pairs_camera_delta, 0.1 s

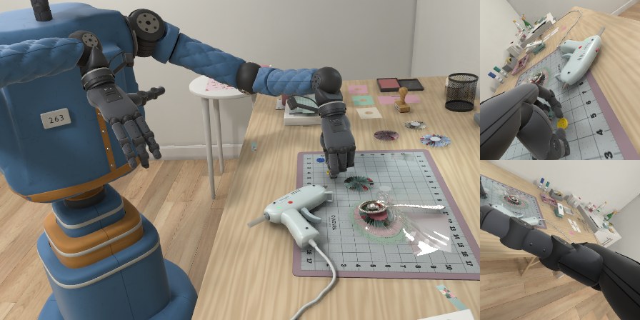R -219 -23 926, 9 89 46, 60 32 -73, 96, tips 124 1 32, 32 128 111, 6 124 121, -21 133 108. L 224 32 1082, 9 88 46, -13 -45 88, 7, tips 17 -29 107, 25 -61 108, 6 -44 68, -13 -41 61. Camera 1316, -9 -89 -46

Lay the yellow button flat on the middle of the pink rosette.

R: position x=+0 y=+0 z=+0 rotation rx=+0.0 ry=+0.0 rz=-0.1 thumb thumb_x=+0 thumb_y=-1 thumb_z=-1 index index_x=+0 index_y=+0 index_z=+0 middle middle_x=+0 middle_y=-1 middle_z=+1 ring ring_x=+0 ring_y=+0 ring_z=+0 | L: position x=+16 y=-21 z=+12 rotation rx=-0.3 ry=-3.6 rz=-1.8 grip=-3 thumb thumb_x=+1 thumb_y=-2 thumb_z=-1 index index_x=+0 index_y=+4 index_z=-1 middle middle_x=+0 middle_y=+0 middle_z=+0 ring ring_x=+0 ring_y=+0 ring_z=-1
